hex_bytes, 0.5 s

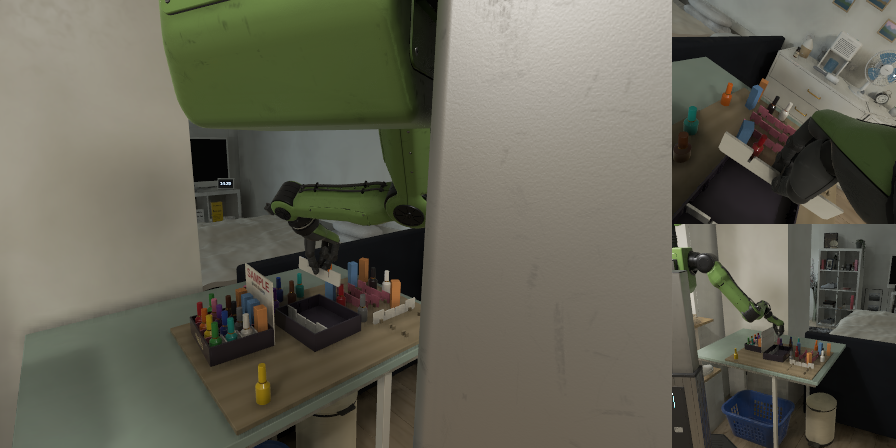R -42 314 880, -3 100 8, 72 -3 70, 0, tips 16 36 124, 23 51 125, 6 50 125, -10 42 58. Base. Camera 1310, 0 22 98, 100 0 0

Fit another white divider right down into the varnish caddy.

80D7B68018137E2857FFF800800800800800800800800800800800800800800800
